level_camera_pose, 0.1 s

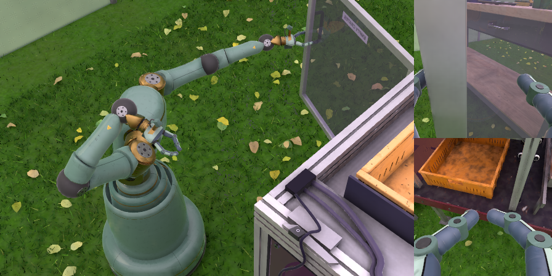R -147 908 797, 76 50 -42, -48 0 -88, 5, tips 0 -8 96, 0 8 97. L 331 1114 1541, 100 -1 5, 5 0 -100, 60, tips 0 30 96, 0 -41 96. Camera 1980, -5 73 68, 100 7 0
R463727449576550458452500412005t500500500i500500500 L583778635600499505505500400060t500500500i500500500

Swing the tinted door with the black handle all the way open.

R464727449576550458452500412006t500501499 L580779633600499502502500400014t500486499i500529499
